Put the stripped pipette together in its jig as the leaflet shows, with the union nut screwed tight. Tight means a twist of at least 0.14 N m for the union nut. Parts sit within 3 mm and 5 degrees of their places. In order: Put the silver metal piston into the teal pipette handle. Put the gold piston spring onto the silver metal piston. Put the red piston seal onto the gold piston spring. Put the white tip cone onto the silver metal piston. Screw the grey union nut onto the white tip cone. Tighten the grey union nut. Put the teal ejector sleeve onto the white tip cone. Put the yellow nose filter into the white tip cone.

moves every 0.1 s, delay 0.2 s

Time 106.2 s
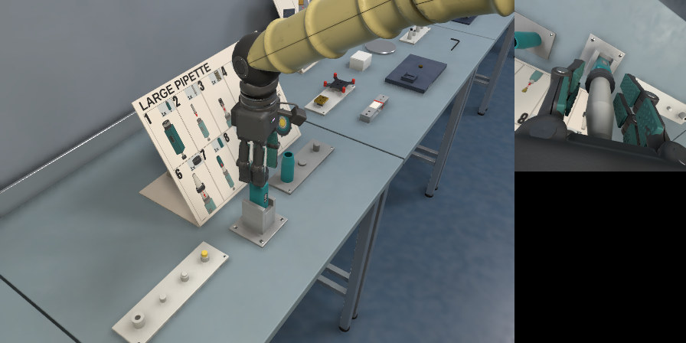C540 R499646429500600500467500406052e574526359

R500499500500447501500
R500499500500447500500
R499500499500448500500e522503536
R499500499499448500500
R501500500499447500500
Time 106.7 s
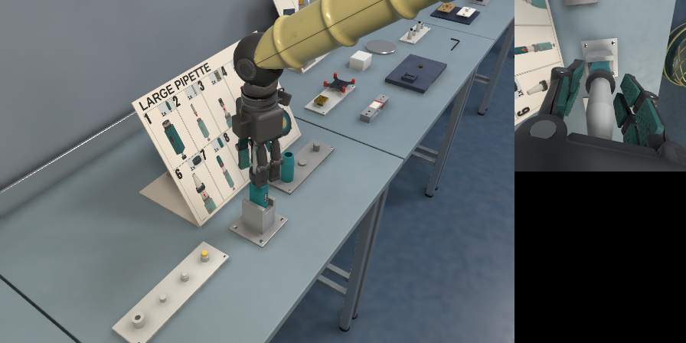C540 R499646429500600501562501422052e586524376

R501500500500447500500e521509535
R500500499500448500500
R499500500500447500500
R499500501500447500500e517516533
R500500500500447500500
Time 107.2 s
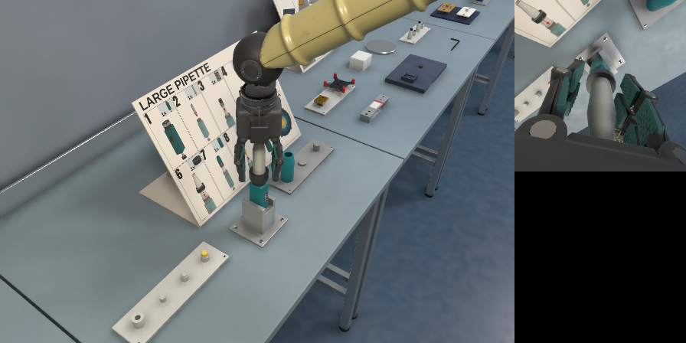C540 R499646429500600500597500522052e600530399

R500500499500448500500
R500500499500448500500e514519528
R500500499500448500500
R500500501499447500500
R500500500500447500500e510522525
